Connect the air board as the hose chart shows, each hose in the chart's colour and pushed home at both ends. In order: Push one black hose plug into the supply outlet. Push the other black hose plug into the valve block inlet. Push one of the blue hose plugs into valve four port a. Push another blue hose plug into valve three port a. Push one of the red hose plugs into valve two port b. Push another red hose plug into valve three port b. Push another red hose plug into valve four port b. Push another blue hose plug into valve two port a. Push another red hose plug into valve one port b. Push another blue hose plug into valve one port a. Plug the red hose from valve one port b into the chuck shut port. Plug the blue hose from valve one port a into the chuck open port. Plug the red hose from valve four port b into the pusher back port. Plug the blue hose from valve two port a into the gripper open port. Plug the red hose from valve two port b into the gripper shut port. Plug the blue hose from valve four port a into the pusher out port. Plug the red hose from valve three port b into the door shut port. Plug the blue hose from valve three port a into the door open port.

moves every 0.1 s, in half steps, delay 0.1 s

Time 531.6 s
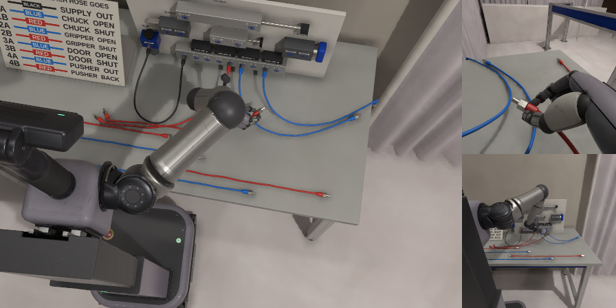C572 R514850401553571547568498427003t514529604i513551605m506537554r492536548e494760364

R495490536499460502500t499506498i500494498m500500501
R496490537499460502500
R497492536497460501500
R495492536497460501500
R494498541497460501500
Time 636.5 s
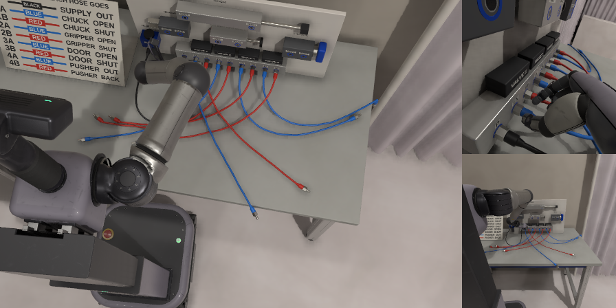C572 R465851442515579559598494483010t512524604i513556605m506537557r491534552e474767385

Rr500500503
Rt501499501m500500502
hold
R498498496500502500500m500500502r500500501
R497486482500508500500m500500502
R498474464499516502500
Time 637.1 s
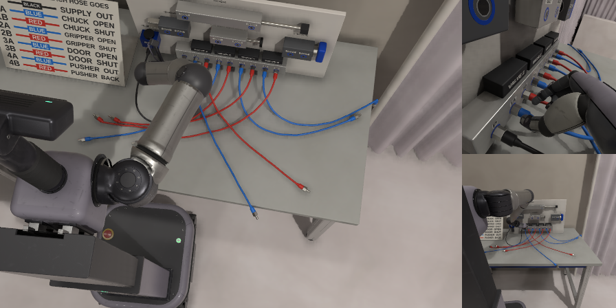C572 R465851441515579559598495482011t513523605i513556606m506537561r491534555e474767384

R509468445501526503500m500500502
R525472435501534503500
R542482430502540501500
R554488430502542501500t500499500i500501500
R561494434502542501500
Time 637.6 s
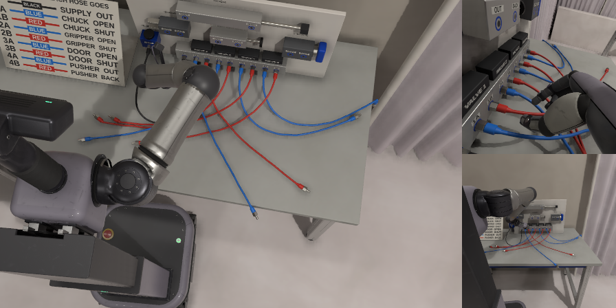C572 R471846427528579555591497459011t513523605i513556606m506537563r491534555e481764381

R561496436502542501500
R563498437500542500500
R563498437500542500500
R565498438500542500500
R565498438502542501500t500499500i500501500
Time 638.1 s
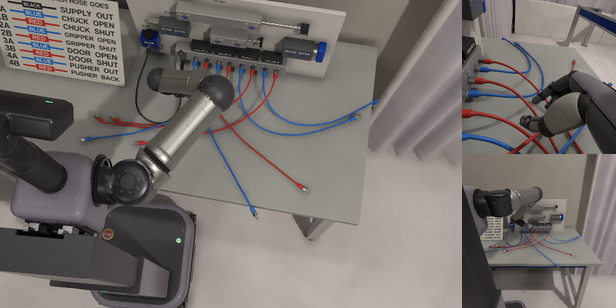C572 R486845413543579544573498432012t513522605i513557606m506537563r491534555e490764373

R564500436502542501500
R564500436502542501500
R563498437500542500500
R563498437500542500500e541508447
R564504436500540500500
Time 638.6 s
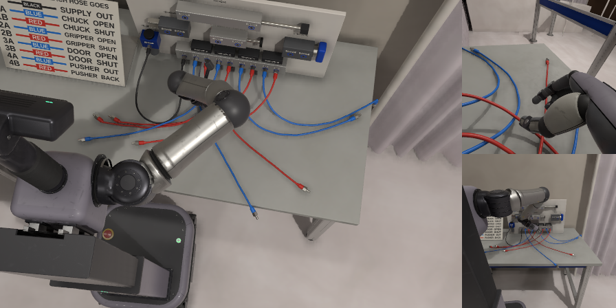C572 R501845399554579529548499413013t513521605i513557606m506537563r491534555e498764364

R563514433500540500500
R563518433500542500500
R560522431500542500500
R560522431500542500500
R560522431500542500500
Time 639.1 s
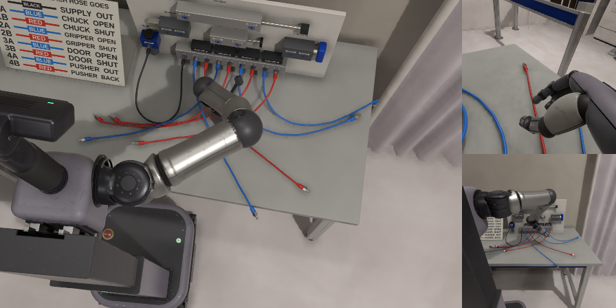C572 R515849384560579511519500402013t513521605i513557606m506537563r491534555e505768353

R562520432500542500500
R562520432500542500500
R562520432500540500500
R561520429500540500500
R562520427498540499500
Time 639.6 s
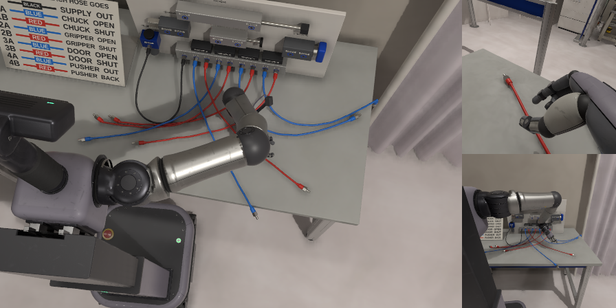C572 R529854368560579492487500401013t513521605i513557606m506537563r491534555e509770343

R562518427498542499500
R563518430500542500500
R561520434501542498500
R556532441501540498500
R549546453500540500500
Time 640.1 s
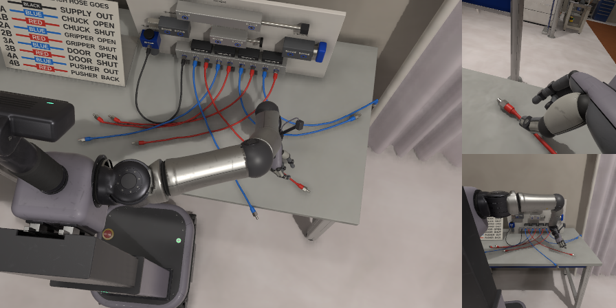C572 R544861351554579472454499411013t513521605i513557606m506537563r491534555e510773339

R537548469500532500500
R526542483500524500500
R514524492501514498500
hold
hold
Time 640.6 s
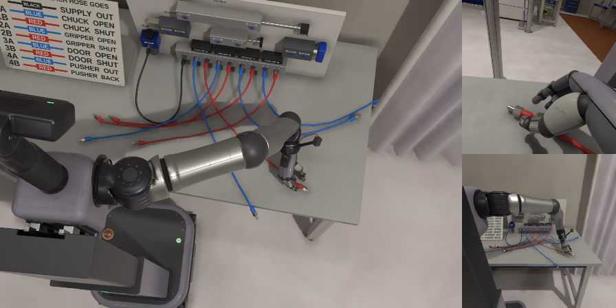C572 R548868347550579464442500419013t513521605i513557606m506537563r491534555e507780346

hold
hold
Rt500497501i499505501
Rt500487501i499515501
Rt500477500i500523500
Rt500473498i500524498
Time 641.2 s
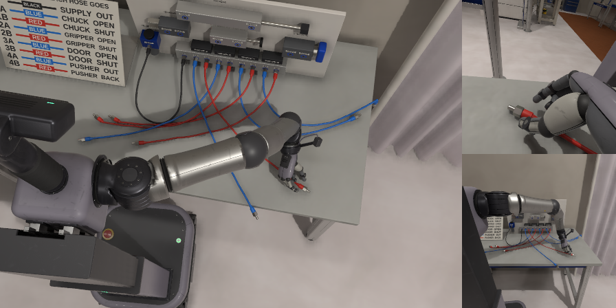C572 R548867347550579464442500419025t513514606i512567607m506537563r491534555e507780346

Rt500480497i501517497
hold
hold
hold
Ri500503499
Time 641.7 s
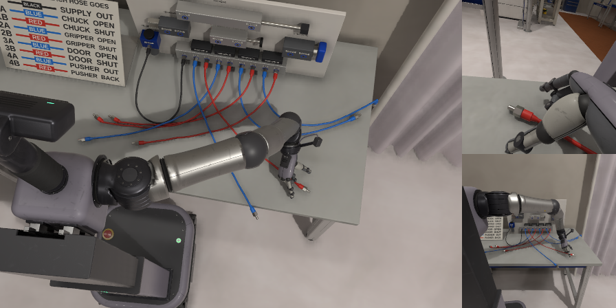C572 R548867347550579464442500419059t512490603i513586605m506537563r491534555e507780346

hold
hold
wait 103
R501504498t500503501i500498501
R504510498500498500500t500509499i499492499
R506516494t501514495i500488495
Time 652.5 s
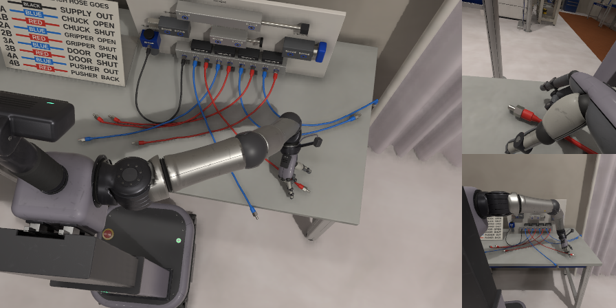C572 R549868347550579464442500419055t513493604i513584605m506537563r491534555e507781347

R506516494t500515488i500487488
R509514493t500512488i500489488
R511514493t501511492i501490492
R510516492t501511497i501490497
R508520495t501508499
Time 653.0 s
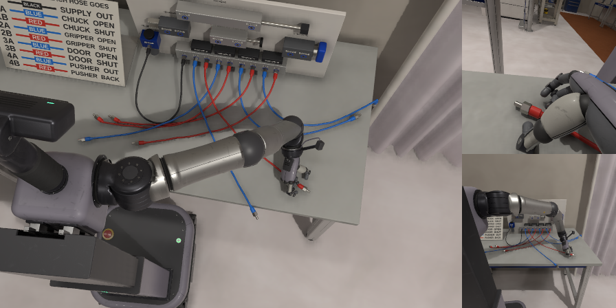C572 R551872346550579465442500418024t513514591i513565592m506537563r491534555e505785348

R504518498i501495500
R501514498i501496500
R498508499t500500499i500497500
Rt500501500
Rt500499500i500498500
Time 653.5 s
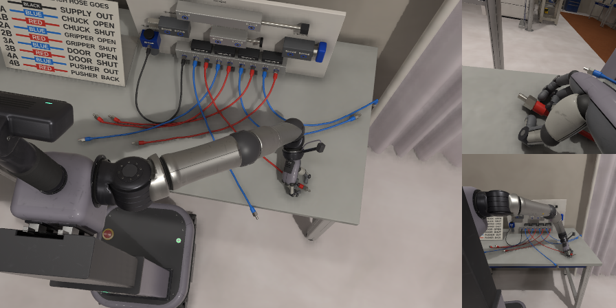C572 R552875345550579465442500418015t514519591i514558592m506537561r491534555e504788350

Rt500504499i501494498m499500500r500500499
Rt501509497i502490496m500500498r500500498
Rt501513495i502488494m500500498r500500498
Rt501511496i502490496m500500497r500500498
Rt501508498i501493498r500500498
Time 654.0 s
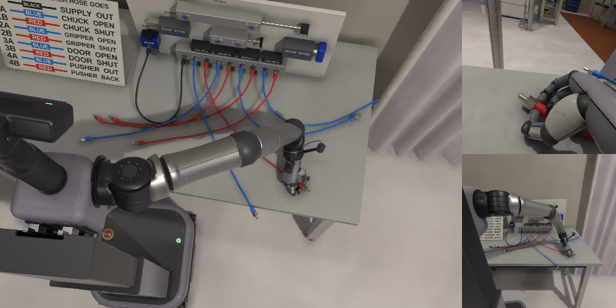C572 R552875345549580465442499418003t514527588i516549588m505537558r491534553e504788350

Rt501508498i501493498m500500497r500500498
Rt501509497i501491497r501500498
Rt502510496i502490496m500500498r501500498
Rt501511495m500500498r500500498
Ri502489495m500500498r500500498
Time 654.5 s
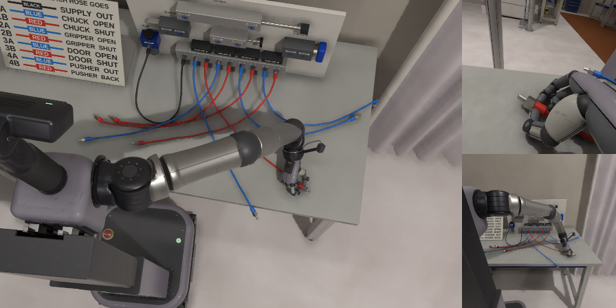C572 R552875345549580465443499418002t515528589i517548591m505537555r491535551e504788350

hold
R499498502
R502482501t501512495i500488494m500501499r500501498
R503462502498496499500
R514436508496486500500t502511495i500490494r500501498
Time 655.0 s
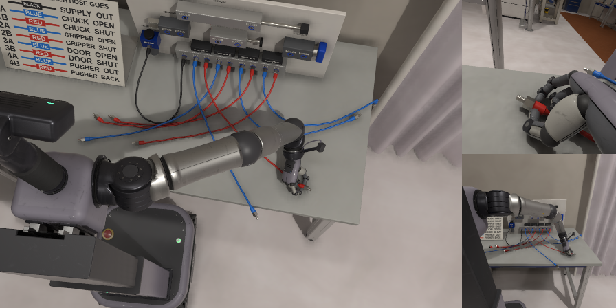C572 R552872346550579465443499418002t514528590i518548591m505538553r491535549e505786349

R525418517491474499500t501507497i498493497r500501498
R533408522489464498500t501506498i498495498
R537408524488462500500t501507497i499493497
R530418536488460500500t502509496i502492495
R522428548488460497500t502510495i502490494
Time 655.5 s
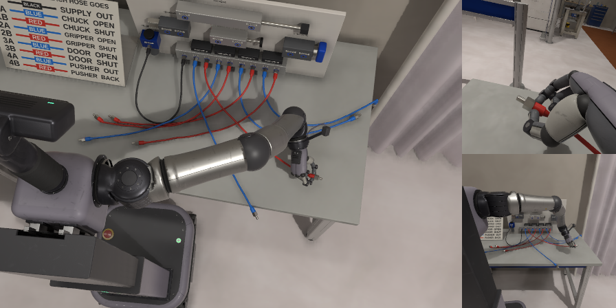C572 R559854351557578473465493407003t514527590i516548592m505538553r491536547e509774342

R513438561488460497500t502511494i502489493
R507442567488460497500t501512494i501488493
R505442570488460497500t501509496i502492495
R506442571488460497500t501506498i501495497
R506444571489462496500t501506498
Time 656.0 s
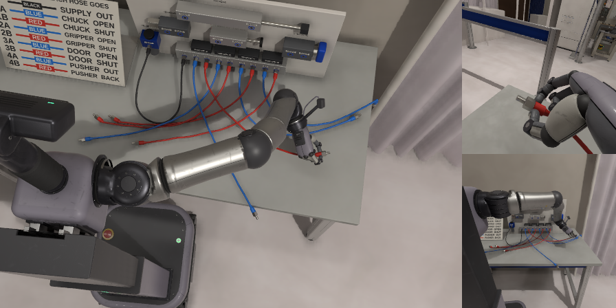C572 R562841366565575485494485401003t514527590i517548591m505538553r491536547e509768344

R506446569488462497500
R499454564489460498500i500494497e497486505
R490464559488460500500
R482474554490460501500
R477478549490460501500
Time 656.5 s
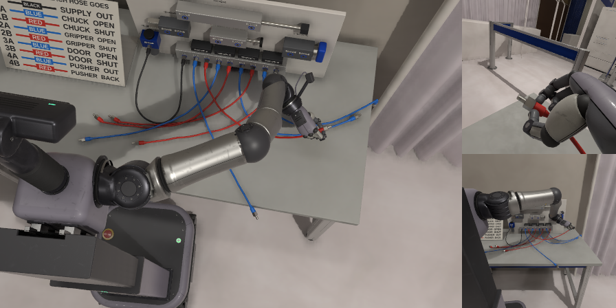C572 R562832380568574498523476406003t514527591i516548591m505538553r491536547e508765345

R476484548489460503500
R477486547489460503500
R476486548489460503500e502492497
R476486548489460503500
R477486547489462503500
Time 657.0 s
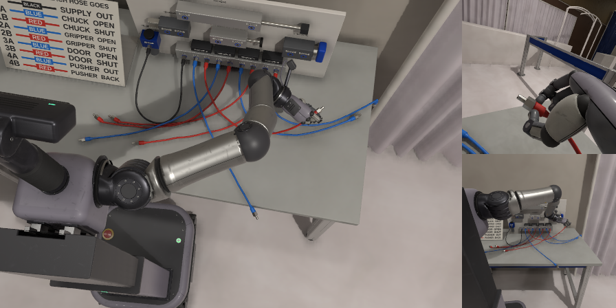C572 R557829391565575512551470419003t514527591i516548591m505538553r491536547e508762345

R479486548490460501500
R477484549490460501500
R479486548489460503500t500506497
R482492543490460501500
R484502535493460500500
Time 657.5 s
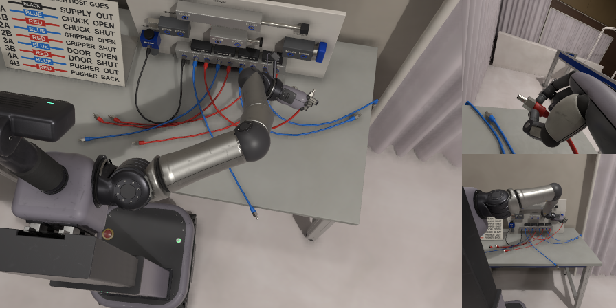C572 R553827403558578524572465441003t514527590i516548591m505538553r491536547e508759344

R488508528494460499500
R489510526495460497500
R489510526493460496500
R488510528493460496500
R490508529492460498500e509510477
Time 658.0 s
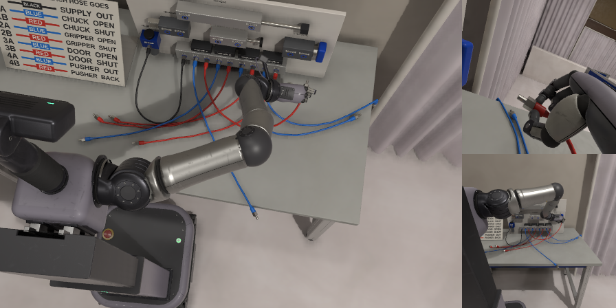C572 R550829410549579538587460470003t513527590i516548591m505538553r491536547e509760341

R490508529492462498500
R492506530497472498500
R489504533t499506497
R492500525500494500500
R494498515
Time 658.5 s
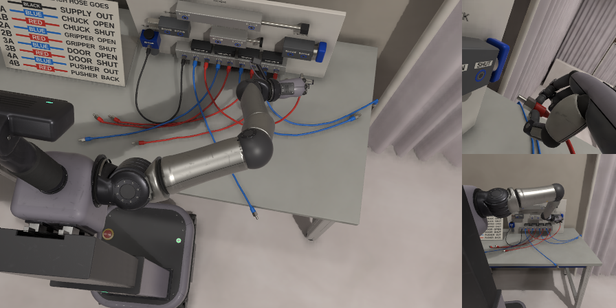C572 R548831416543579543590459485003t512527590i516548591m505538553r491536547e509760342

hold
hold
hold
R499496513498502499500
R501494529496506500500
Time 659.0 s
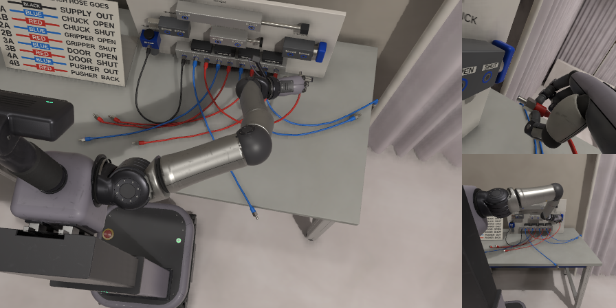C572 R548831417543579543590459484003t512527590i516548591m505538553r491536547e508760343

R504494540494508499500
R503494541491508499500
R504494540491506499500
R506492536493506500500
R504494525
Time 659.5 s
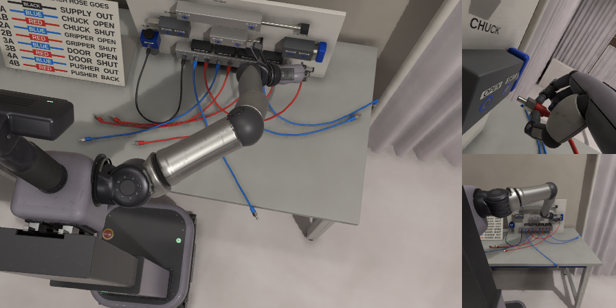C572 R550830426546581536589458482003t512527590i516548591m505538553r491536547e503759355

hold
hold
hold
R500496500
R502496504
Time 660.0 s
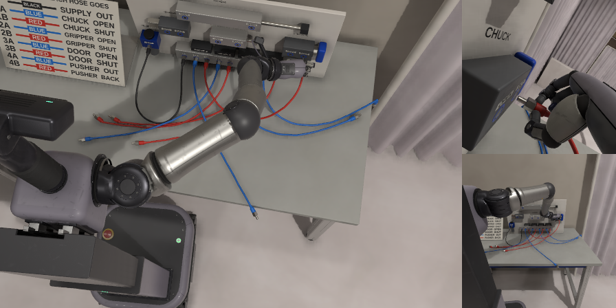C572 R550830427546582535589458482003t512527590i516548591m505538553r491536547e502759357

R503496507
R500496507
hold
R496496502
R495496501
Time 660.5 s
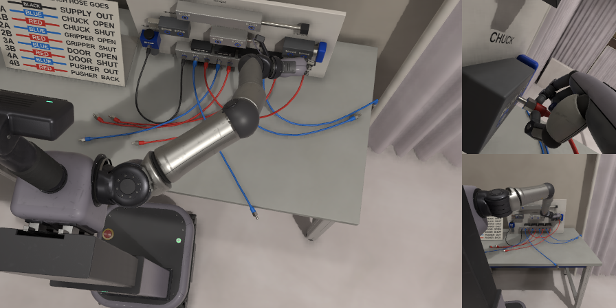C572 R551829429546582535589458482003t512527590i516548591m505538553r491536547e502759358

R493496500
R493494500
R492494502
R493496503
R495498504
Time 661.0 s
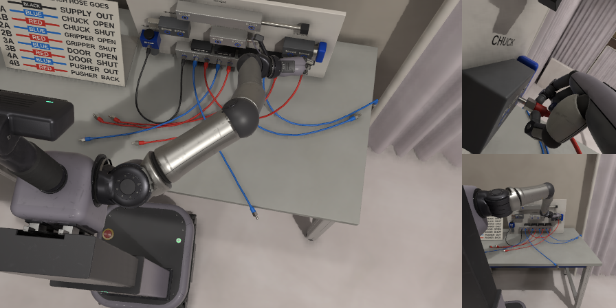C572 R550829429546582535589458481003t512527590i515548591m505538553r491536547e501759358

R497498505t501506498i501493497
R499498506t501508497i501492496
R498498508t502509496i502490494
R497500510t502510496i502489494
Rt502511495i502488493
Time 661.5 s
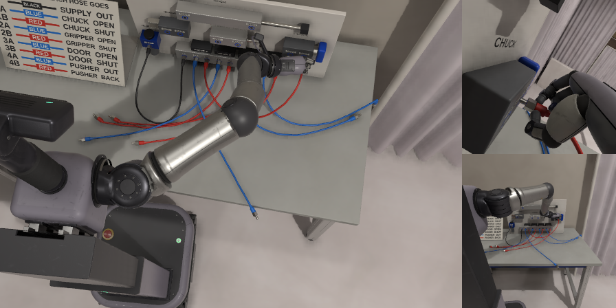C572 R550829430546582535589458481002t512528590i516548591m505538553r491536547e501759359

Rt502512494i502487492
Ri500488493
R494498506498500499500
Ri503487492
hold
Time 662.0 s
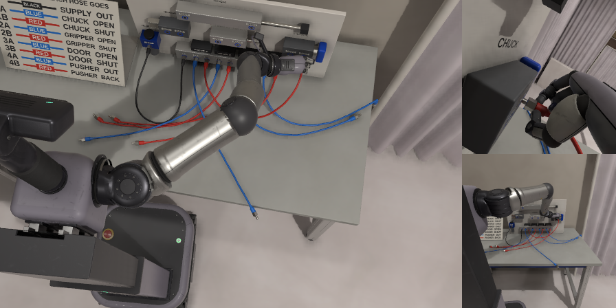C572 R550829430546582534589458481002t511528590i515548591m505538553r491536547e501759360

hold
R494498506500498496500t503513493i503485490
R493500508499498495500t503515492i503484489
R494500510499498495500i504483488
Rt503516491
R495498513498500492500
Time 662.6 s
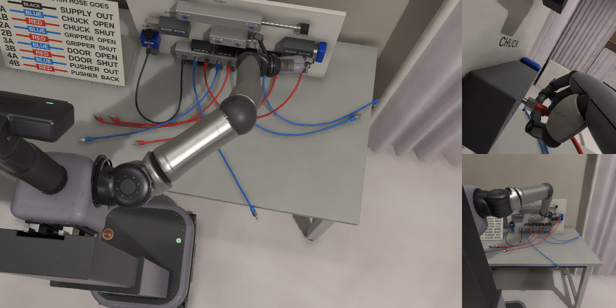C572 R550829430548581534587455481002t511529590i516548591m505538553r491536547e500759361

R495500513498500487500
R494500515499498495500
R494500515501498505500
R494498515503498511500
R494500515501498510500
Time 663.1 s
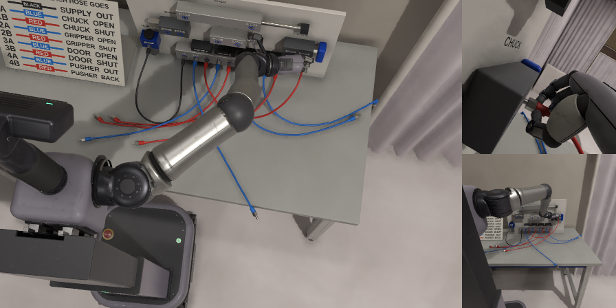C572 R550829431550580534587454480001t511529590i515548591m505538553r491536547e499760362

R492500516500498504500
R493500519498498499500
hold
R493500519
R492500516
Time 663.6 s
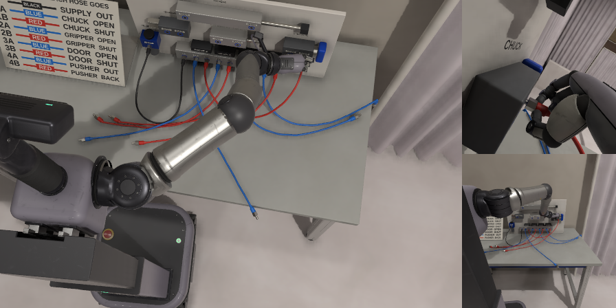C572 R550829432549580534587455480001t511529589i515548591m505538553r491536547e499760362

hold
hold
R494500506
R496500500t503511495i503487492
R495500497t501504499i501495498
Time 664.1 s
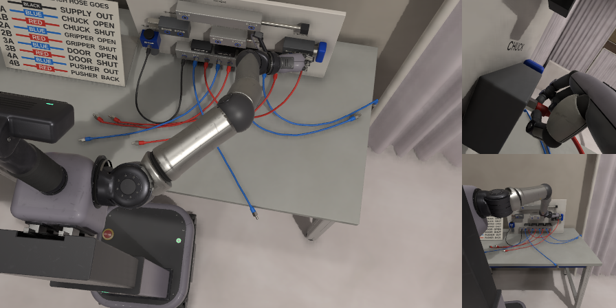C572 R550829432549580534587455481001t511529590i515548591m505538553r491536547e499760362

R496500495500498500500t500499500i500501500
R495492492503496502500t499498500i500502500
R493484489509494505500t499497500i500502500
R494480483511492509500t499496500i499503499
R494480475514490511500t501495500i499506499m500499504r500499504
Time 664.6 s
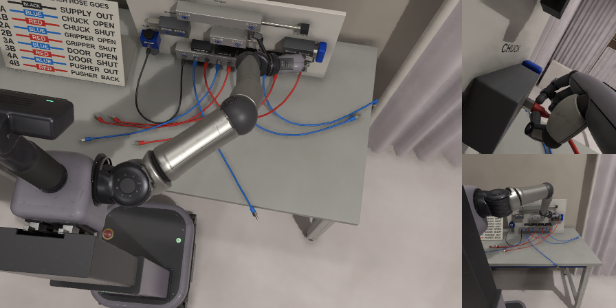C572 R549827431545580539589458482007t511525590i515552592m505538553r491536547e502758357

R498484473514490511500t502497500i499505500m500500505r500498505
R496488475515490509500t503499500m500500505r500498506
R496492484m500500505r500499504
Rm500499504r500499503
Rm500499503r500500502
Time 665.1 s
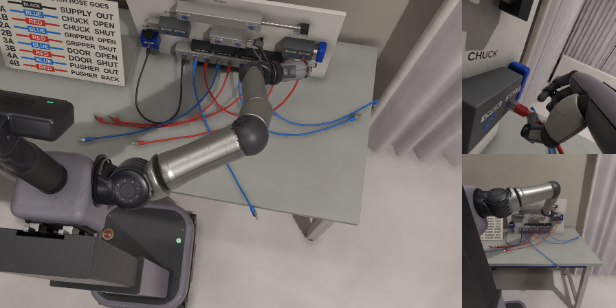C572 R549825426538579548592465484011t514523590i514557592m505537560r491534554e507757347

Rm500500502
hold
R498498496
R493490489502506504500
R488480477503514507500
R483470462506524510500
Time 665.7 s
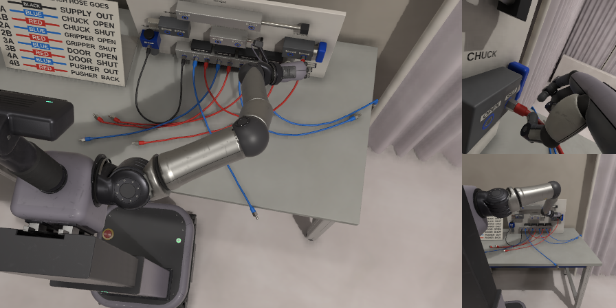C572 R548825425538579548592466482011t514523590i514557592m505537562r491534555e507757345

R479470450507532511500
R475480443507538511500
R474492442508540510500t500499501
R474500442508540507500
R474504442508540507500t500499500
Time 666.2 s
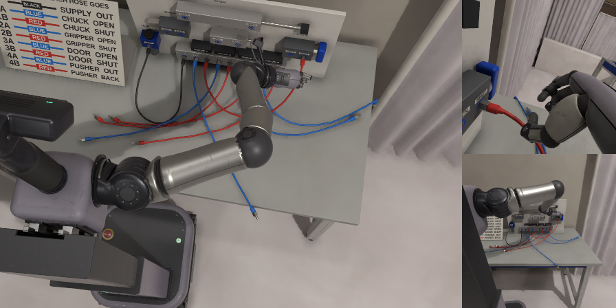C572 R544820414543580542587475457012t514522591i514557592m505537562r491534555e509757339

R474504442506540506500
R474504442506542506500i500501500
R474504442507542504500
R475506443509540505500t500499500
R475504443508540507500
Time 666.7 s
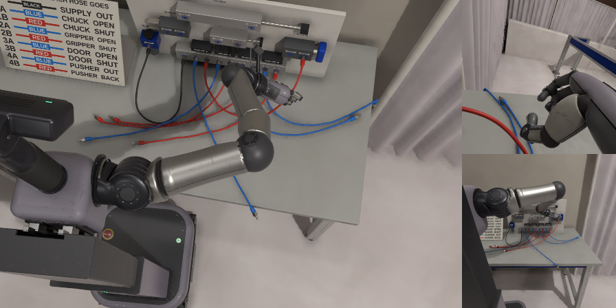C572 R538822400552580531569483429013t514522590i514558592m505537562r491534555e510759337

R477502444508540507500e506518482
R475502443506540506500
R475504443506540506500
R473512444507540504500
R472520446508542502500
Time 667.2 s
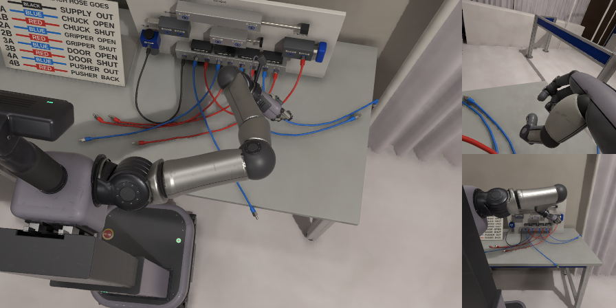C572 R534823388555581521548490413013t514521590i514558592m505537562r491534555e511762333

R472528446507542500500
R471532450507542500500
R470534449507540500500
R470534449507540500500
R471536450506542501500
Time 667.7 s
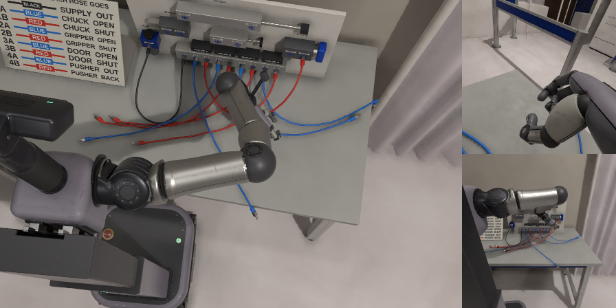C572 R528829377560580508519495402013t514521590i514558592m505537562r491534555e511764333

R473538451506542501500
R475538452507542500500
R474536450507540500500
R474534450507540500500
R474532450507540500500
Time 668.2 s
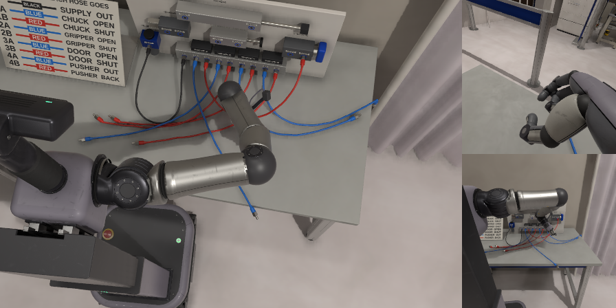C572 R522838365560580493487501401013t514521590i514558592m505537562r491534555e512767331

R474532450507542500500
R472534449507542500500
R472536449509542501500
R472536449507540500500
R473540447507540500500
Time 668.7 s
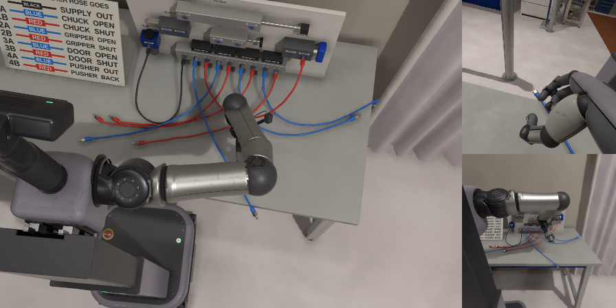C572 R516847352555581478454507411013t514521590i514558592m505537562r491534555e512771324

R474542445505540499500
R475544443507540497500
R477544444505540496500
R477544444505540496500
R480546444505542496500
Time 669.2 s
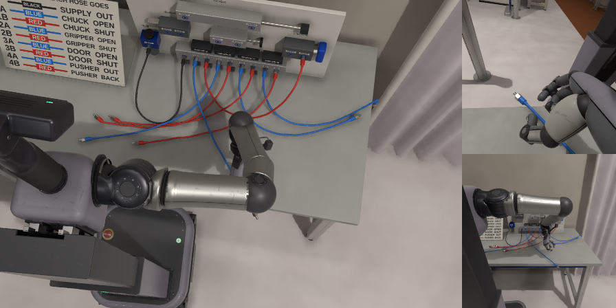C572 R511855341549581467432512427013t514521590i514558592m505537562r491534555e511776316

R489550444505542496500
R498554448505540496500
R508552458503532495500
R512546472502524497500e500508500
R510530487502514497500
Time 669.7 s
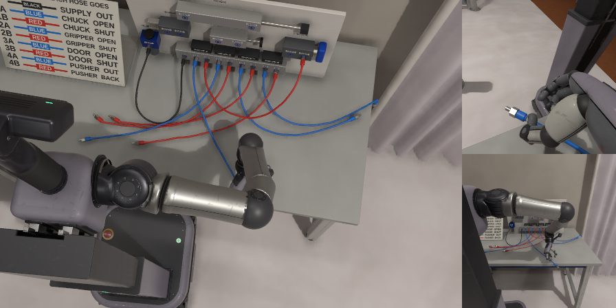C572 R510867330541580456415516450013t514521590i514558592m505537562r491534555e510780310

hold
hold
R498498499
hold
hold
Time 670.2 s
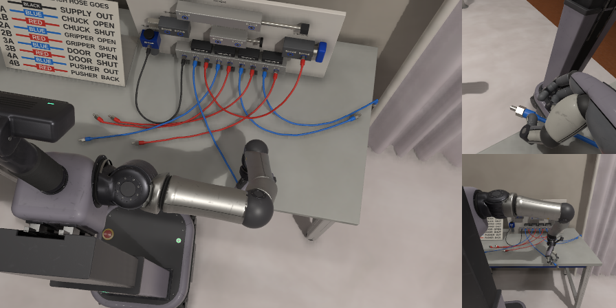C572 R511870328540580455413517454013t514521590i514558592m505537562r491534555e510780310

hold
hold
hold
R498498503
hold
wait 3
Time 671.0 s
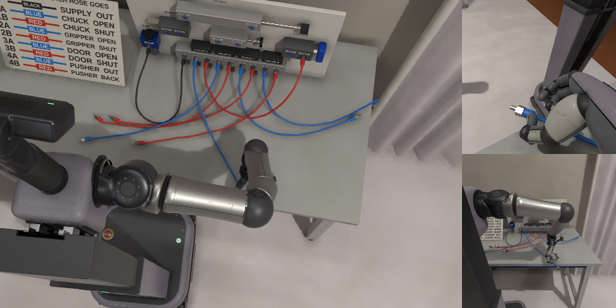C572 R511870329540580455413517454013t514521590i514558592m505537562r491534555e510780311

R499506497511500504500
R503512495524498507500
R506516490533496508500
R507514488534496509500
R508514491534496509500
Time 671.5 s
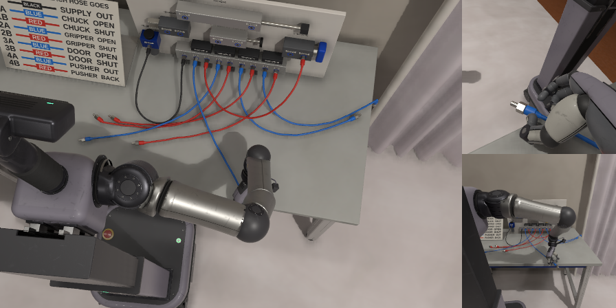C572 R512872328536588470413520456013t514521590i514558592m505537562r491534555e507783299

R506516494533498508500
R505518496526498504500
R502518497517498503500
R500512500509498501500
hold
